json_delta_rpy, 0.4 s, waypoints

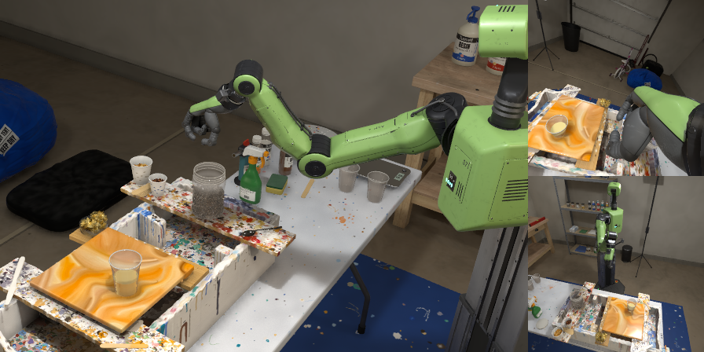R 633 -358 606, 15 17 -97, 58 -81 -5, 12, tips 17 28 106, 18 66 108, 7 43 75, -10 40 66. Camera 940 1185 1473, -26 -82 -52, -96 25 8

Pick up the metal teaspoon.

{"arm": {"position": {"x": -75.2, "y": -65.1, "z": -135.7}, "rotation": {"roll": -5.0, "pitch": 3.2, "yaw": -14.1}, "thumb": {"thumb_x": 0.0, "thumb_y": -0.2, "thumb_z": 0.1}, "index": {"index_x": 0.0, "index_y": 0.1, "index_z": 0.1}, "middle": {"middle_x": -0.5, "middle_y": 0.1, "middle_z": -0.2}, "ring": {"ring_x": 0.0, "ring_y": -0.2, "ring_z": 0.4}}}
